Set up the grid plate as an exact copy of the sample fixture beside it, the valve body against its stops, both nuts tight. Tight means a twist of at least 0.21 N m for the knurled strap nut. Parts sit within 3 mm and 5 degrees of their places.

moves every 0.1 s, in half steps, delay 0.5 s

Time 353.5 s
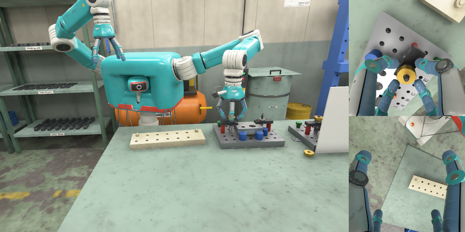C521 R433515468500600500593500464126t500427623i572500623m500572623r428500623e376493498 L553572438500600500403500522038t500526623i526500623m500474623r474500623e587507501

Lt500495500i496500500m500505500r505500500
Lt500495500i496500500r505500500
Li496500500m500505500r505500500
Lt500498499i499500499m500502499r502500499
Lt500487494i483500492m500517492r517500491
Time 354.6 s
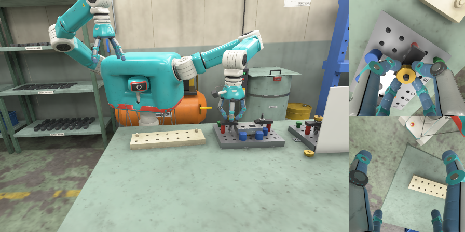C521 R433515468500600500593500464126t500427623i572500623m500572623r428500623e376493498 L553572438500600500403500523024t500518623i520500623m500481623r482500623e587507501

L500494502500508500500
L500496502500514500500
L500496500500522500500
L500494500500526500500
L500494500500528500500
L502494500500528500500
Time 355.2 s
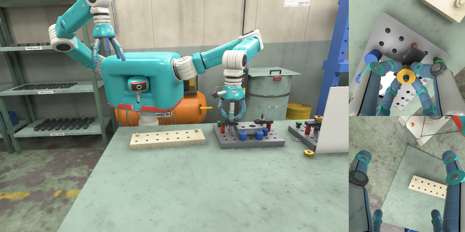C521 R433515468500600500593500464126t500427623i572500623m500572623r428500623e376493498 L553572438500600500403500526022t500517623i519500622m500481622r483500622e587507501

L500494500500528500500
L500494500498526500500
L500494500498522500500
L500494500500514500500
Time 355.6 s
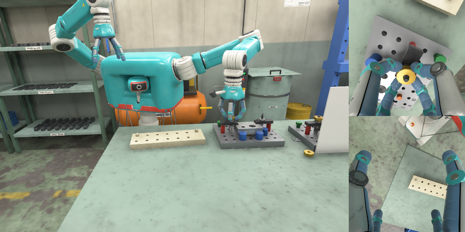C521 R433515468500600500593500464126t500427623i572500623m500572623r428500623e376493498 L553572438500600500408500540022t500517623i519500622m500481622r483500622e587507501

hold
hold
Lt500478487i471500481m500530480r530500480
Lt500492496i489500495m500511495r511500495
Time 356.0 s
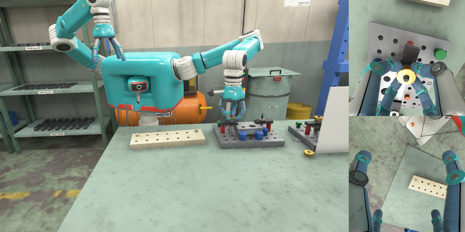C521 R433515468500600500593500464126t500427623i572500623m500572623r428500623e376493498 L553572438500600500417501555022t500517623i519500622m500481622r483500622e587507501

Lt500501500i501500500m500499500r499500500
Lt500502500i502500500m500498500r498500500
Lt500503500i503500500m500497500r498500500
Lt500503500i504500500m500497500r497500500
Lt500506500i506500501m500494500r494500500
Li504500501m500496500
hold
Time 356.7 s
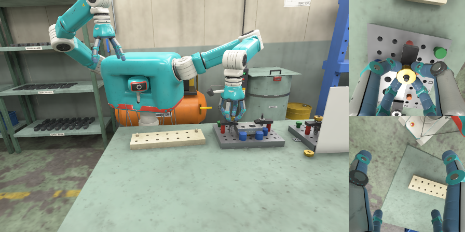C521 R433515468500600500593500464126t500427623i572500623m500572623r428500623e376493498 L553571438500600500417500556026t500519623i520500623m500480623r480500623e587507501

Li501500500
hold
hold
L500486502t500508500i508500500m500492500r492500500
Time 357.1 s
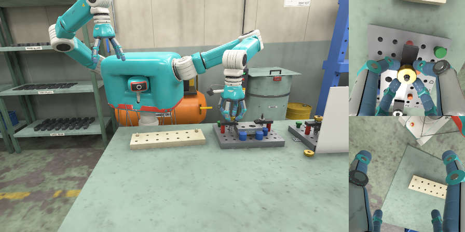C521 R433515468500600500593500464126t500427623i572500623m500572623r428500623e376493498 L553571438500600500418500557035t500524623i525500623m500475623r476500623e587507501

L500472502t500517500i517500500m500483500r484500500
L500456502t500523500i524500500m500476500r477500500
L502450500t500526500i527500500m500473500r473500500
L508460494500492500500m500480500
L516474488500480500500i512500499r488500499
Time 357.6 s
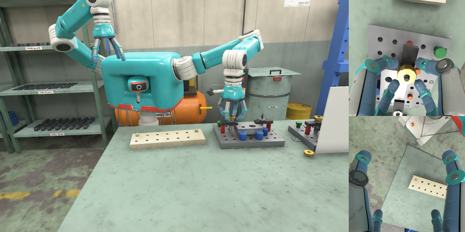C521 R433515468500600500593500464126t500427623i572500623m500572623r428500623e376493498 L553571438500600500418500557039t500527623i526500623m500474623r473500623e587507501

L522488484500472500500
L524496482500470500500
L526500482500468500500
L528500482500466500500
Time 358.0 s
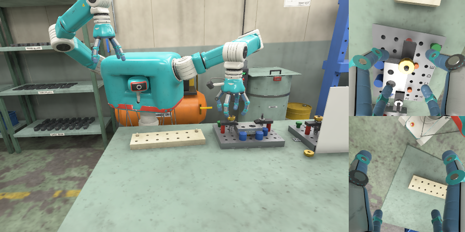C521 R433515468500600500593500464126t500427623i572500623m500572623r428500623e376493498 L553563438500600500417500556091t500553624i552500624m500448624r448500624e587507502

L528498482500466500500
L526496480498468500500
L526496480498468500500
L526496482500468500500
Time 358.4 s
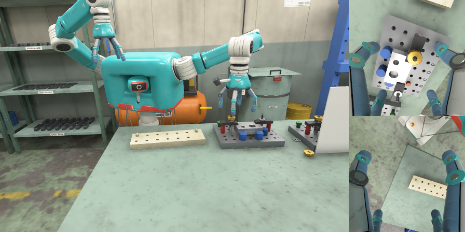C521 R433515468500600500593500464126t500427623i572500623m500572623r428500623e376493498 L558561434500600500408500538105t500559623i560500623m500441623r441500623e587507500

L528496482500468500500
L528496482500466498500
L528496482500466498500
L528498482500468500500
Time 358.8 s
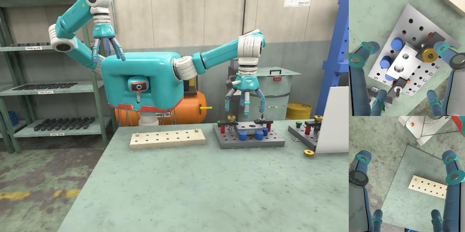C521 R433515468500600500593500464126t500427623i572500623m500572623r428500623e376493498 L564561429500600500401500511105t500559623i560500623m500441623r440500623e587507498

L528498482500468500500
L526498482500468500500
L526498482498468500500
L526498482498468500500
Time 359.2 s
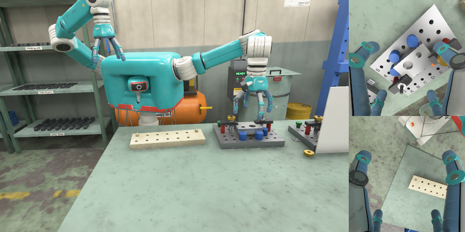C521 R433515468500600500593500464126t500427623i572500623m500572623r428500623e376493498 L570561425500600500401500485105t500559623i560500623m500441623r440500623e586507496

L528496482500466500500
L526496482500466500500
L524498482500468500500
L526498482500468500500
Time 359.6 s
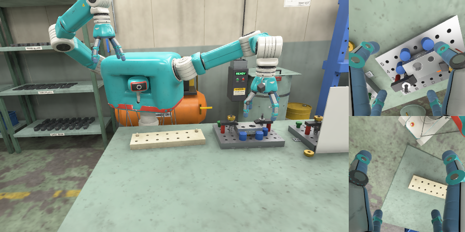C521 R433515468500600500593500464126t500427623i572500623m500572623r428500623e376493498 L575561421500600500406500465105t500559623i560500623m500441623r440500623e585508493

L526498482500468498500
L526498482500468498500
L528498482500466500500
L528498484498468500500
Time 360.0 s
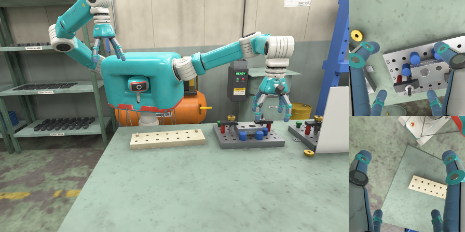C521 R433515468500600500593500464126t500427623i572500623m500572623r428500623e376493498 L581562417500600500418500442105t500559623i560500623m500441623r440500623e585510489

L526508484498472500500
L526518486500476500500
L524530488500482500500
L522540488500488498500
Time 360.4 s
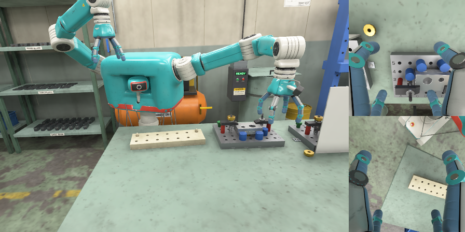C521 R433515468500600500593500464126t500427623i572500623m500572623r428500623e376493498 L587562413500600501435500424105t500559623i560500623m500441623r440500623e583512485

L522546488500490498500e492508482
L522546490500490500500
L516534492
L512524498500496500500
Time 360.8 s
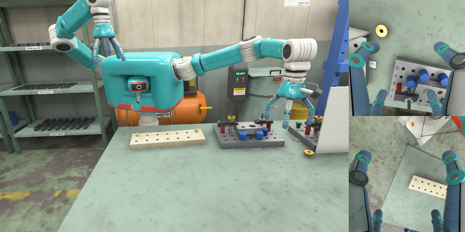C521 R433515468500600500593500464126t500427623i572500623m500572623r428500623e376493498 L592565409500600500452500413105t500559623i560500623m500441623r440500623e582514481

L506510500
hold
hold
hold
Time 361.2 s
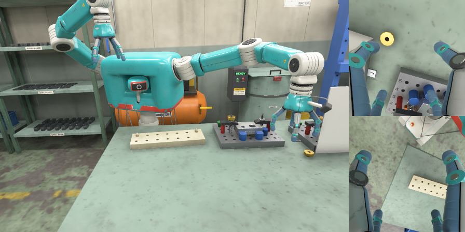C521 R433515468500600500593500464126t500427623i572500623m500572623r428500623e376493498 L597576407500600501458501409105t500559623i560500623m500441623r440500623e581516477

L504504500
L508514498
L512520496
L514522496
